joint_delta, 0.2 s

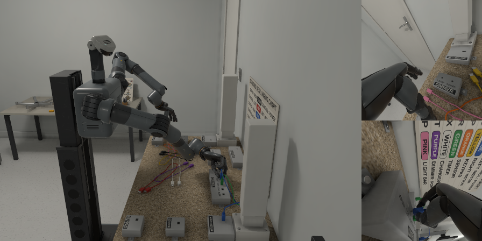R joints 76 11 -119 60 36 -96 92, 662 -123 65, 11 -81 -58, 91 -15 39, 0, tips 16 34 123, 24 57 124, 6 44 73, -13 40 66. L joints 58 122 -84 138 -132 58 -69, 370 412 148, 10 -6 -99, -56 -83 -1, 96, tips 17 13 122, 29 -106 123, 6 -107 125, -18 -107 121. Torso joints 647. Base. Camera 497 -1399 808, -3 94 -34, 100 3 0

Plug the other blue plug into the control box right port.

R500501500501500499500500t505527488i498473486m500500497r500500497 L500501500500500499500500 B500500500
